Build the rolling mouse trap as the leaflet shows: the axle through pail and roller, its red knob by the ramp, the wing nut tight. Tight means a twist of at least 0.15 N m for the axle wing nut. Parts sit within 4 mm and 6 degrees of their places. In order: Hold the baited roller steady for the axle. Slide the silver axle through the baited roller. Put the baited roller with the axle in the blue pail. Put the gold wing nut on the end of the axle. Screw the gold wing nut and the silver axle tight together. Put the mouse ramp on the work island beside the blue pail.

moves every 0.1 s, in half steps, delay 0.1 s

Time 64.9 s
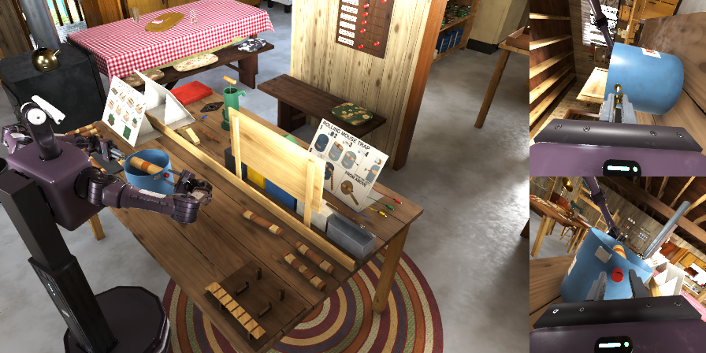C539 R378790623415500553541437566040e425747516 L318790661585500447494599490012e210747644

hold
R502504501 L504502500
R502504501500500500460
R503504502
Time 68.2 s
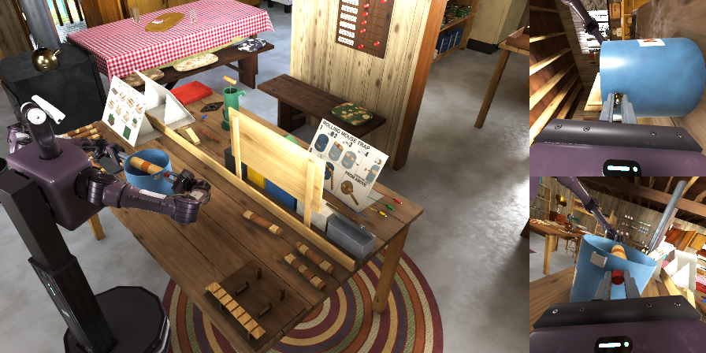C539 R377791624415500553551477583021e425749516 L329791654585500447518595528012e214748647

R502504501408500558500 L506504499592500442500e494482501
R502504501408500558500 L504502500594500443500
R502504501408500558500 L504502500594500443500
R502504501408500558500 L503502499595500441500
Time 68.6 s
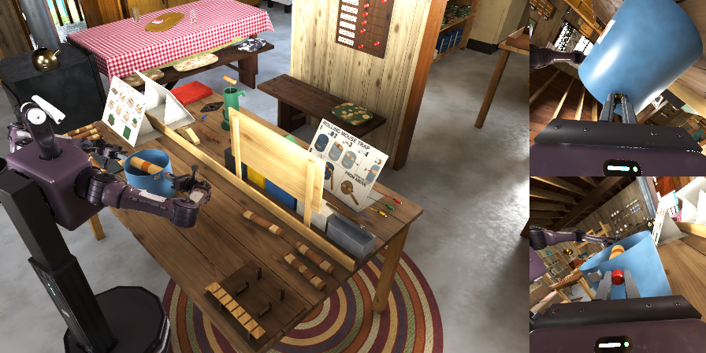C539 R377790624415499553543557570021e424752514 L329790654585500447549539578012e216745649

R502504501408500558500e499502497 L503502499592500442500
R501504503406500557500 L504502500592500442500
R502504501408500558500 L504502500592500442500e496482502
R502504501408500558500 L503502499592500442500
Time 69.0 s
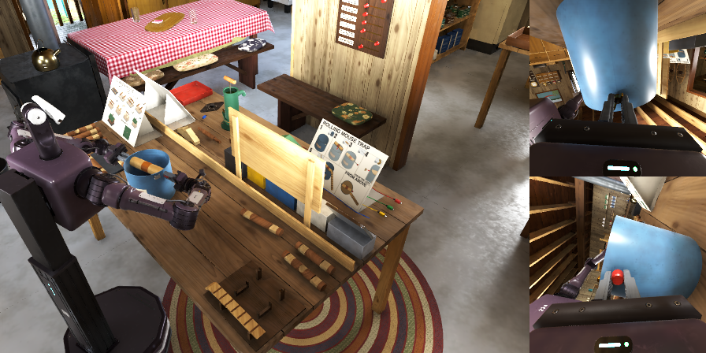C539 R377790624415500553507599511021e423753514 L329790654585500447548458577012e217743650

R502504501408500558500 L503502499592500442500
R502504501408500558500 L504502500592500442500
R503504502408500558500 L504502500592500442500
R503504502408500558500 L504502500592500442500e501484503
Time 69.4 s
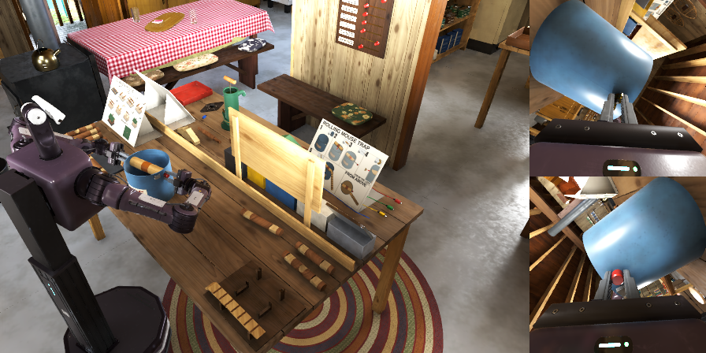C539 R377790624415500553466576445021e422756513 L329790653585500447516404524012e218741651

R503504499408500558500 L504502500591500444500
R503506499408500558500 L504502500591500444500e490496494
R502506501408500558500 L503502502592500442500
R502504501408500558500 L502502501592500442500e486500492
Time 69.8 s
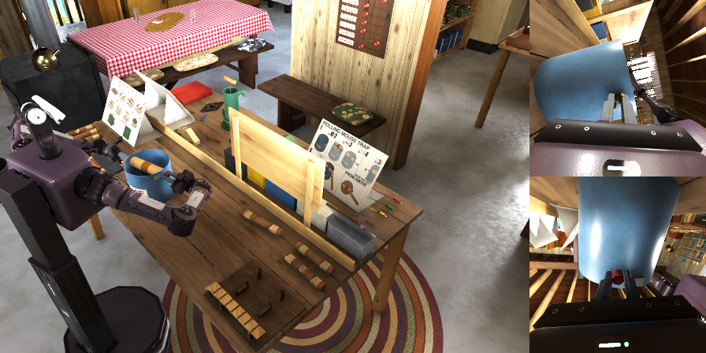C539 R377791624415500553447503415021e420760512 L329790653585500447473414456012e220739652

R503504502408500558500 L504502500591500444500
R503504502408498558500 L503502499591500441500e487500494
R503504502409500556500 L503502502592500442500e486502492
R503504499408500558500 L504502500592500442500
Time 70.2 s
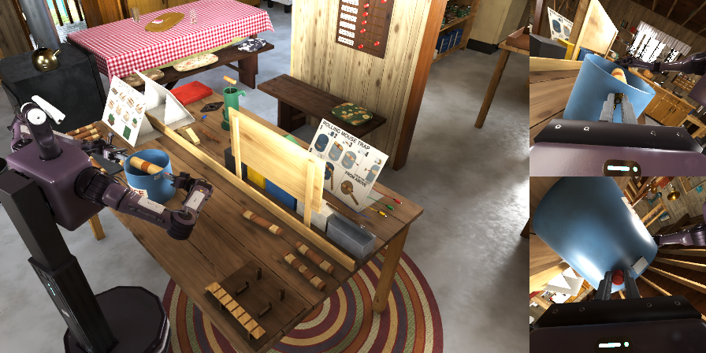C539 R377791624415501553463428441021e419764512 L329791653585500447448480417012e220739652

R502504501408500558500e491516499 L503502499592500442500e488500493
R502504501408500558500 L504502500592500442500
R503504502408500558500 L504502500592500442500
R503504502415500553515 L503502502585500447533
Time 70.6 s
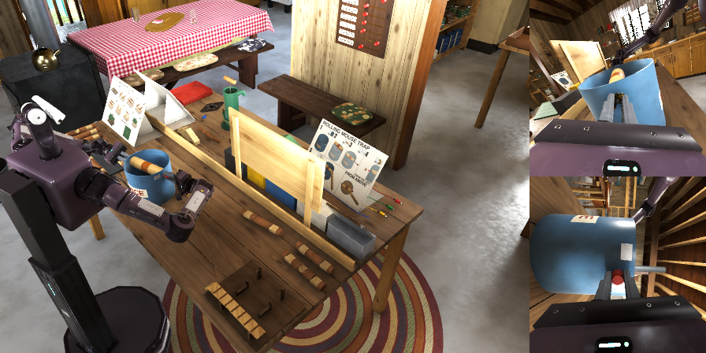C539 R377791624415500553504400506021e417768513 L329791654585500447457560432012e221738653

R503504502447500533512 L503502502553500467500
L503502502519500488500
hold
L503504499
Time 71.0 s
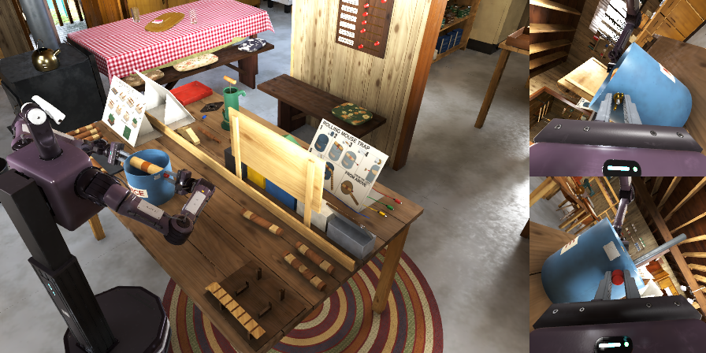C539 R377791624415500553523410537033e416770513 L329790654585500447473586456042e222737654

hold
R504504500507500497500 L503504499492500505500
R504504500538500477500 L503504499461500525500
R503504502573498454500 L502502501426500548500
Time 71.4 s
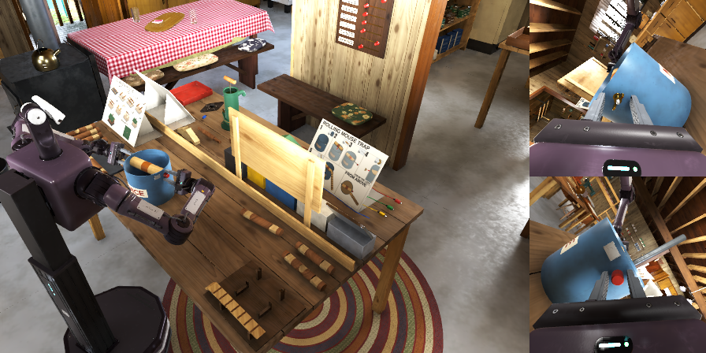C539 R377791624415500553516405525033e416769513 L329791654585500447466577446045e221738653

R503504502590498443500 L502502501410500557500
R503504502592500442500 L504504500408500558500
R504504500593500445500e510476492 L504504500408500558500
R506504501593500445500 L503502502408500558500
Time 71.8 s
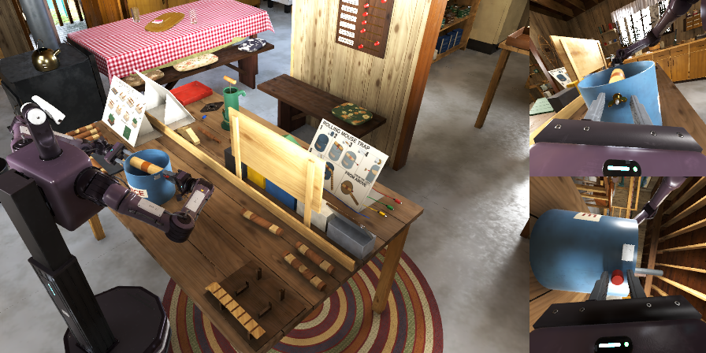C539 R377791624415501553478409466033e419764513 L329791653585500447447515416045e218741651

R505504503592500442500 L503502502409500559500
R503506502592500442500 L503502502409500559500
R503504502591500444500 L503502502408498558500
R502504501591500444500 L503504499408498558500
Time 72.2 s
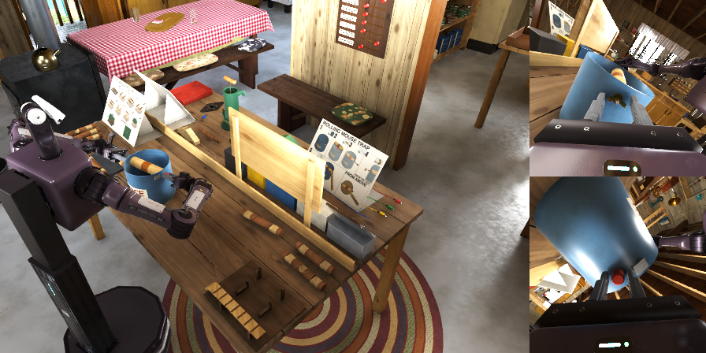C539 R377791624415500553450469419033e420760513 L329790653585500447459437434045e216743650

R502504501592500442500 L503504499408500558500e487504490
R504504500592502442500 L504504500408500558500
R506504501591502444500 L506504501408500558500
R503504502591500444500 L503502502408500558500
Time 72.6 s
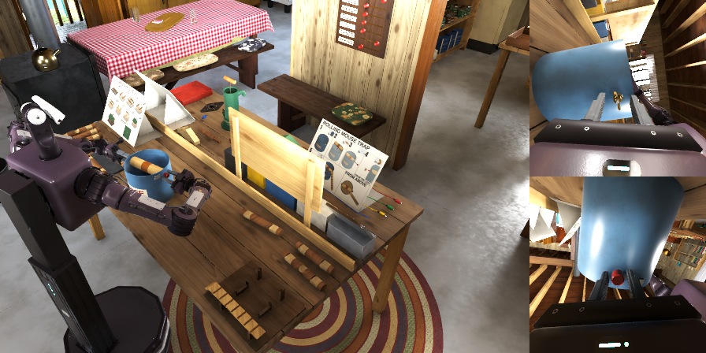C539 R377790624415500553457558431033e422757513 L329790653585500447503400505045e216745649

R502504501591500444500 L503502502408500558500
R504504500591500444500 L503502499409500556500
R504504500592500442500 L503502499409500556500
R504504500592500442500e508476503 L503502502409500559500
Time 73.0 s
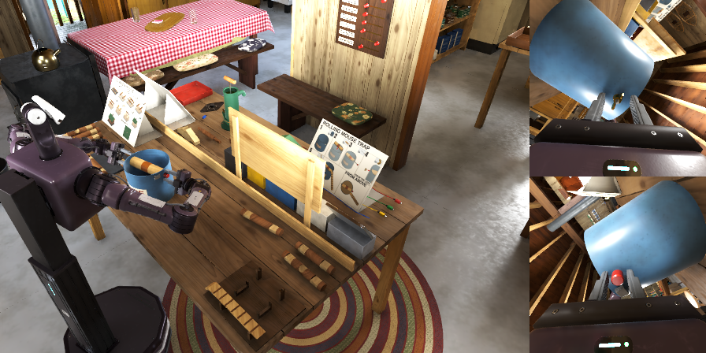C539 R377790624415500553494599491033e423754513 L329790653585500447541437566045e214748647

R503504502591500444500 L503502502409500559500
R503502502591500444500 L502504501408500558500e487502490
R503504502591500444500 L503504499408500558500
R503504502592500442500 L504504500408500558500
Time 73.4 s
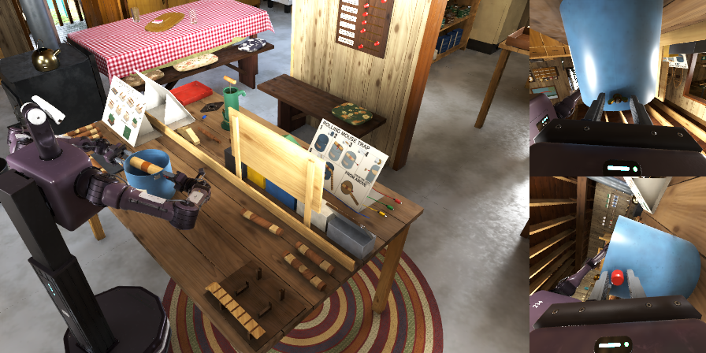C539 R377790624415500553531582549033e424751515 L329790654585500447553505585045e214750646

R503504502592500442500 L504502500408500558500
R503502499594500443500 L503502502408500558500
R503504499591500444500 L503502502409500556500e487500490
R503504502591500444500 L504504500408500558500
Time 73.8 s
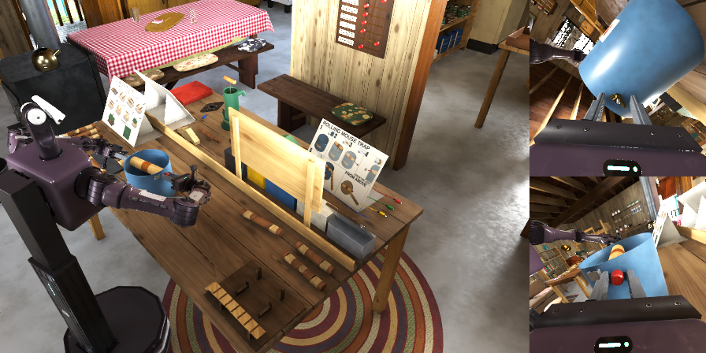C539 R377790624415500553552511584033e425749516 L330790654585500447533577554045e213752645

R503504502592500442500 L503504499408500558500
R503504499585500447467 L502504501412500554460
R503502499553498467500 L503502502447500533460
L503502502482500510460
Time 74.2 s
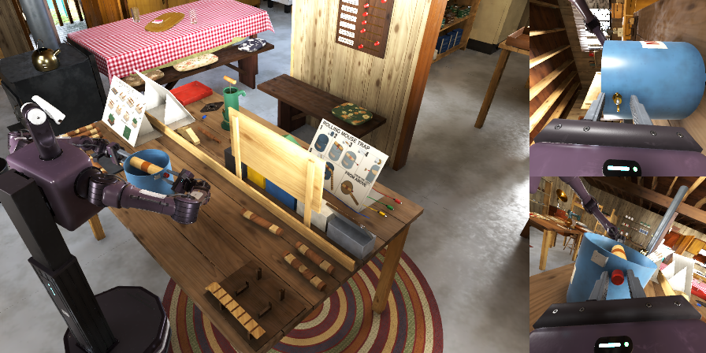C539 R376791623415500553542440568033e425747517 L329791654585500447496600493045e213755644

R503504502503500499500
hold
hold
hold
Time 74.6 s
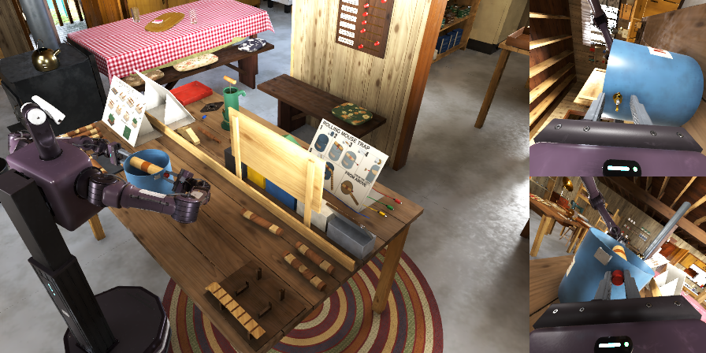C539 R376790623415500552541436566021e425747517 L329791654585499447494599490045e213755644

L504504500500500500460
L504504500500500500472
hold
L503502502
